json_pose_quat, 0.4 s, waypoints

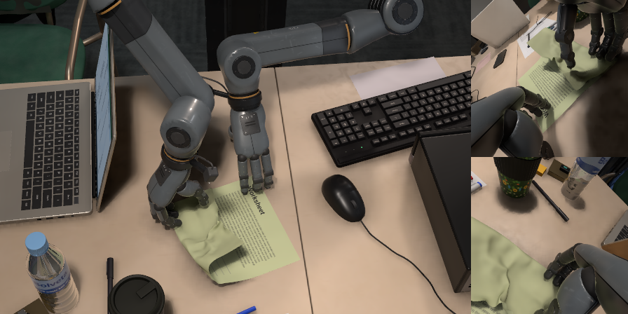R 600 -132 31, -9 40 -91, 33 -85 -41, 46, tips 16 15 124, 26 78 125, 6 78 125, -15 78 121. L 485 -24 23, -11 -2 -99, -96 -25 11, 96, tips 17 13 122, 29 -106 123, 6 -106 125, -18 -107 121. Camera 1333 -57 1202, -59 1 -81, 2 100 0
{"right": {"position": [0.600, -0.132, 0.031], "rotation": [0.210, -0.962, -0.176, 0.009], "gripper": 0.046, "thumb": [0.016, 0.015, 0.124], "index": [0.026, 0.078, 0.125], "middle": [0.006, 0.078, 0.125], "ring": [-0.015, 0.078, 0.121]}, "left": {"position": [0.485, -0.024, 0.023], "rotation": [0.044, 0.788, -0.613, -0.037], "gripper": 0.096, "thumb": [0.017, 0.013, 0.122], "index": [0.029, -0.106, 0.123], "middle": [0.006, -0.106, 0.125], "ring": [-0.018, -0.107, 0.121]}}

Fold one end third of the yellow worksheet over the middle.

{"right": {"position": [0.600, -0.137, 0.020], "rotation": [0.210, -0.960, -0.185, 0.011], "thumb": [0.017, 0.015, 0.124], "ring": [-0.015, 0.079, 0.122]}, "left": {"position": [0.485, -0.023, 0.017], "rotation": [0.053, 0.787, -0.613, -0.046], "thumb": [0.017, 0.014, 0.121], "index": [0.029, -0.107, 0.124], "middle": [0.006, -0.110, 0.125]}}
